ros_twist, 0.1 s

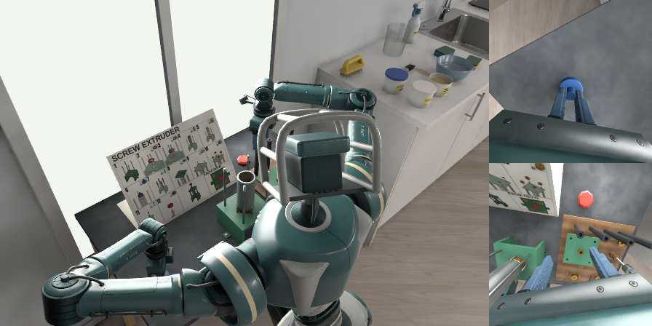R 472 -271 204, 1 0 -100, 38 -93 0, 70. L 345 239 25, 2 0 -100, 79 -61 1, 17. Base. Camera -301 483 1090, 55 -49 -68, -65 -76 2

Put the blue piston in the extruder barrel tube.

right_twist: {linear: {x: 0.000, y: 0.000, z: 0.000}, angular: {x: 0.00, y: 0.00, z: 0.00}}
right_gripper: {position: 0.070}
left_twist: {linear: {x: -0.001, y: 0.000, z: 0.019}, angular: {x: 0.00, y: 0.00, z: 0.00}}
left_gripper: {position: 0.000}
cmd_vel: {linear: {x: 0.000, y: 0.000}, angular: {z: 0.00}}
